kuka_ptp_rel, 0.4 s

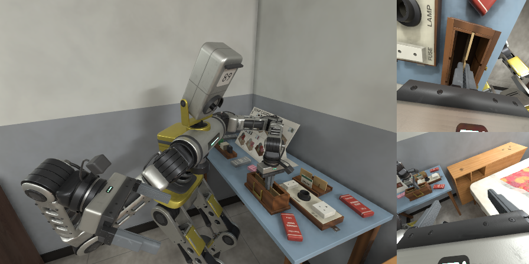R joints 135 133 -64 121 -51 100 -22, 179 -434 339, 80 38 -46, 46 -88 6, 110. L joints 80 38 -85 126 82 -93 -138, 329 104 68, 1 0 -100, -70 -71 0, 3. Torso joints 329. Base. Camera 382 -630 628, -44 81 -38, 89 46 -5

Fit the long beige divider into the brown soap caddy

L: PTP_REL {A1 0.00, A2 -0.17, A3 -0.01, A4 -0.22, A5 0.10, A6 -0.10, A7 -0.03}
L: GRIP(23.0)
